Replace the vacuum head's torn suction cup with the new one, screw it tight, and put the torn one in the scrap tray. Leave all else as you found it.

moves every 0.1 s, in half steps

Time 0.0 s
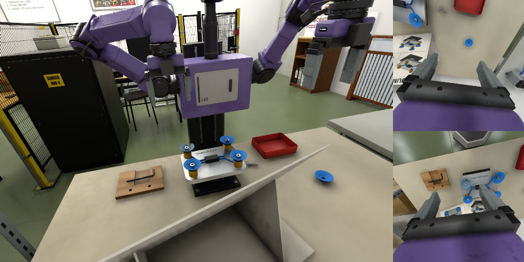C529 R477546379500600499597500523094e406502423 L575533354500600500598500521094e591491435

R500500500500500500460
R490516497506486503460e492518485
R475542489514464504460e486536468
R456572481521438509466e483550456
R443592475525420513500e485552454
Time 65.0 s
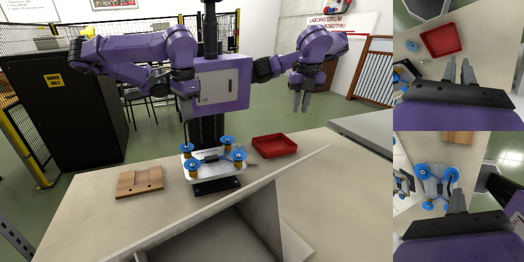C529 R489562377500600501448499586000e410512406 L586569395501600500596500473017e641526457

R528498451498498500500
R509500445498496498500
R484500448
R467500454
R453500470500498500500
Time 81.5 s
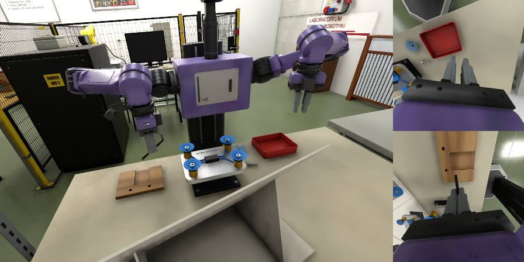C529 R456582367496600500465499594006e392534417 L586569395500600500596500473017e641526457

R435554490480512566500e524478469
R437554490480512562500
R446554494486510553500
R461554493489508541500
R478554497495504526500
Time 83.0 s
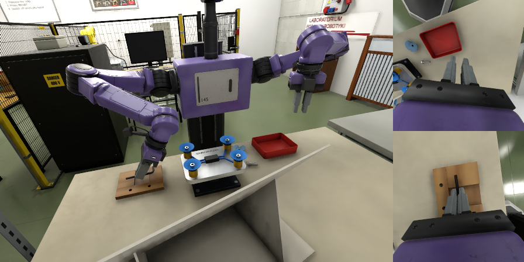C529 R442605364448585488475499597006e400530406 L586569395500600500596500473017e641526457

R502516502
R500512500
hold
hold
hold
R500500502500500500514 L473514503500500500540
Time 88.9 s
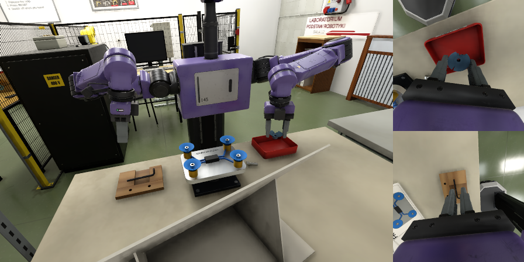C529 R436571369479598495474499597014e387540424 L570595398504600499596496473048e637529443

L502522500
L504544500
L506556503e503528492
L504550502500500500500e507528495
L502538502e503524494
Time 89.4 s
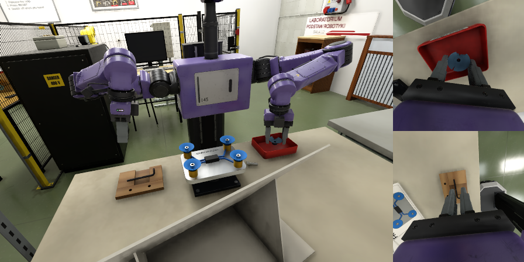C529 R436571369479598495474499597014e387540424 L571603398504600499596496473048e638533442

L502528502
hold
L500506500
hold
hold
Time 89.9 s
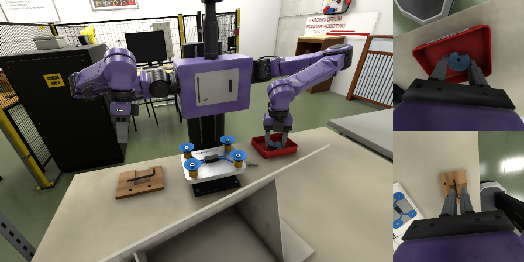C529 R436571369479598495474499597014e387541424 L571607398504600499596496473048e638535442

L500500500500500500514
hold
hold
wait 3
L500482500
L502452500
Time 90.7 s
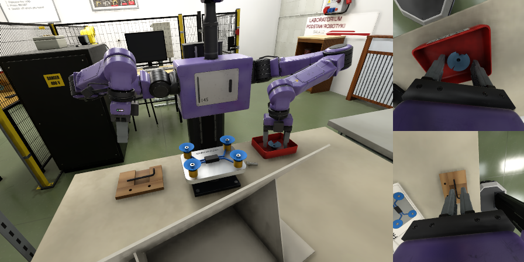C529 R436571369479598495474499597014e387541424 L571606398504600499596496473062e638534442

L502418502
L501394508e501456526
L500378518e500452532
L501370526e498450536
L502378531e495450538
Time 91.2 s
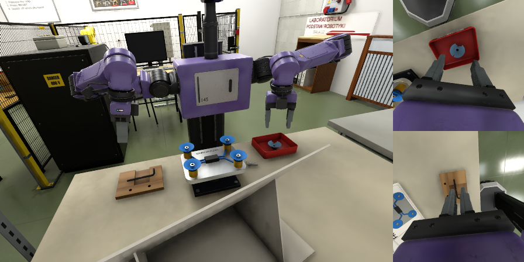C529 R436571369479598495474499597014e387540424 L571583401504600499596496473062e638525448

L504394531e496458536
L503424525
L502458514
hold
hold
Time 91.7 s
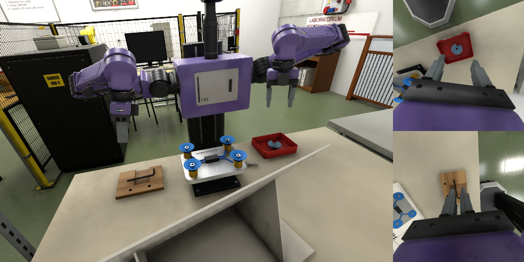C529 R436571369479598495474499597014e387540424 L572567405504600499596496473062e637518454

hold
hold
hold
hold
hold
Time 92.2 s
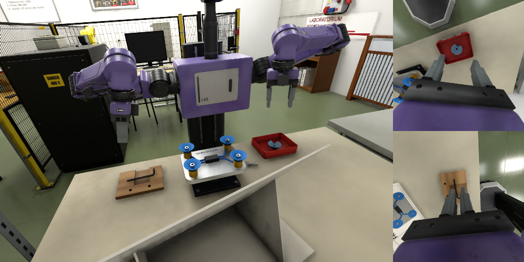C529 R436571369479598495474499597014e387540424 L572567405504600499596496473062e637518454

hold
hold
hold
hold
hold
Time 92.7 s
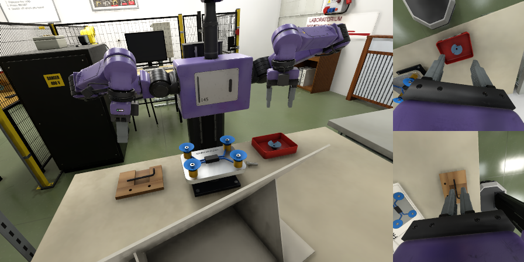C529 R436571369479598495474499597014e387540424 L572567405504600499596496473062e637518454

done
